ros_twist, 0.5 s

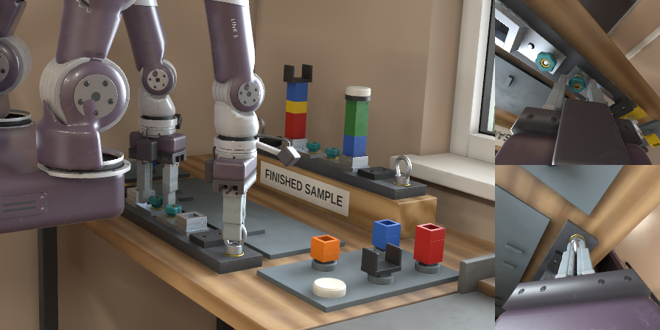R 300 -218 58, 0 0 -100, -72 -69 0, 8. L 306 49 47, 0 0 -100, -49 87 0, 42. Base. Camera -398 -1258 448, 56 80 -22, 83 -56 4

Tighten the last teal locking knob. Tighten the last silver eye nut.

right_twist: {linear: {x: 0.000, y: 0.000, z: 0.000}, angular: {x: 0.00, y: 0.00, z: -2.15}}
right_gripper: {position: 0.000}
left_twist: {linear: {x: 0.000, y: 0.000, z: 0.000}, angular: {x: 0.00, y: 0.00, z: 2.18}}
left_gripper: {position: 0.042}
cmd_vel: {linear: {x: 0.000, y: 0.000}, angular: {z: 0.000}}
